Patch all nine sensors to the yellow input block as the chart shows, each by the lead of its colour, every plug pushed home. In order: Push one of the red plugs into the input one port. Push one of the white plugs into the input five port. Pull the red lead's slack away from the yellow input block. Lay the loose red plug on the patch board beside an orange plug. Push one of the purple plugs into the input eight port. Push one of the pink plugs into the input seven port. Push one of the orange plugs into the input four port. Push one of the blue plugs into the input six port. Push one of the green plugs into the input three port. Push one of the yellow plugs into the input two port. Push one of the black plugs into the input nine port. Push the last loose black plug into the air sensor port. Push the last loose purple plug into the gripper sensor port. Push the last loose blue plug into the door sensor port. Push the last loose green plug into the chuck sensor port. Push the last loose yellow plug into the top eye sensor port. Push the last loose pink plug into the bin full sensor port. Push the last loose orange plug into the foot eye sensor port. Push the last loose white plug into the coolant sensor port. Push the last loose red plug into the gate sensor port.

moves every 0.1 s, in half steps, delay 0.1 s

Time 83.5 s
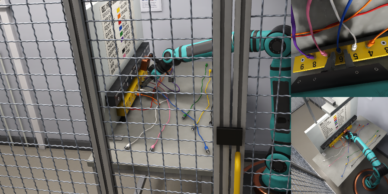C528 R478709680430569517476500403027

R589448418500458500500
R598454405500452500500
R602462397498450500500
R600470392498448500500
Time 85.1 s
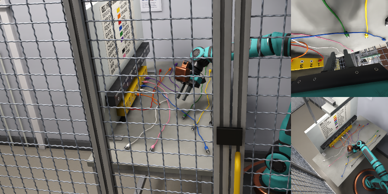C528 R523708620452568445575500434027

R514554447499460498500
R509538464500472500500
hold
hold
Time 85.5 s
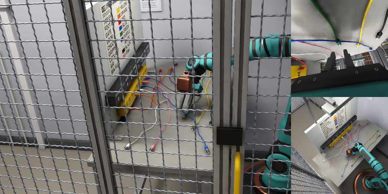C528 R525717612464568436587500451027

hold
hold
hold
R495514496500496500500
R489528492500494500500
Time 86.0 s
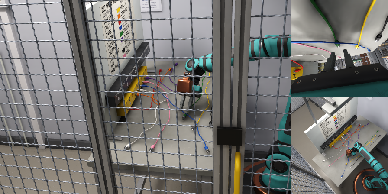C528 R525717611465568436588500452027

R488538491
R492536493500496500500
R498526496
R500516500
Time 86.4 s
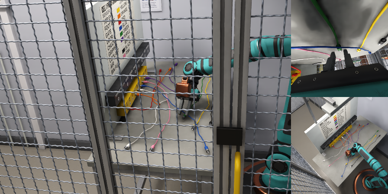C528 R523723610467568435589500455027

R504508509
R510502515
hold
R506498508
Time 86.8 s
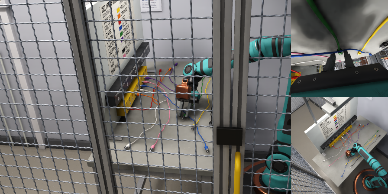C528 R524725612467568435589500455027

hold
R501498502500500500473
hold
R502498499
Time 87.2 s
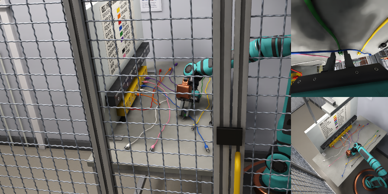C528 R524725612467568435589500455014

hold
R502496499
R502486499
R500474500500502500500
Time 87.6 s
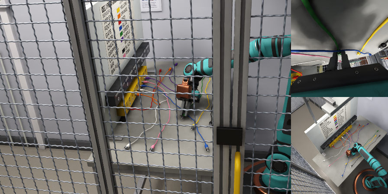C528 R524725612467568435589500455013

R495462503500510500500
R489456505500522500500
R480454513500534500500
R471456518500544500500
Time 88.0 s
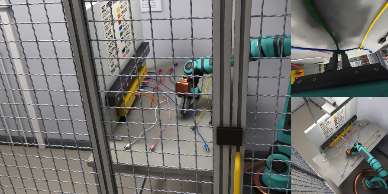C528 R523719613463568437586499449013

R461458524500550500500
R450462530501552502500
R440468537501552502500
R433472539500552503500
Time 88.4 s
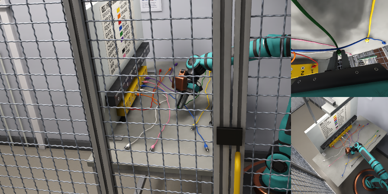C528 R518714616450569447572499431013

R424478545500552503500
R422482548500552503500
R416488549502552501500
R413492551502552501500
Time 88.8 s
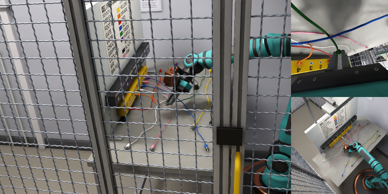C528 R506710623437568463550499413013

R412496553502554501500
R413500551501554503500
R415500550501552503500
R419504548501552502500
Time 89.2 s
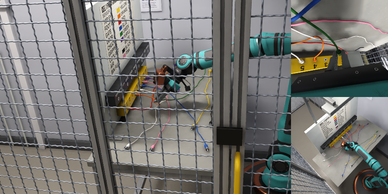C528 R490710633429569485520499402013

R424504546502552500500
R430506542502552500500
R439504535500548502500
R447504529500540502500
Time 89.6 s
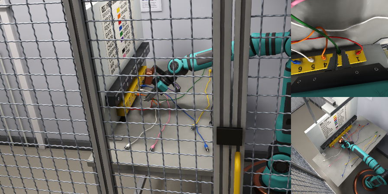C528 R479711639428569503495499400013

R466500518500528502500
hold
hold
R500496500
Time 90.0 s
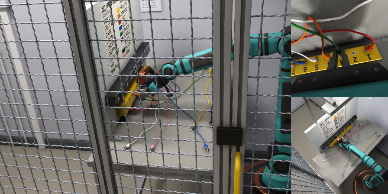C528 R472712643429569517476499403013

hold
hold
hold
R491498504
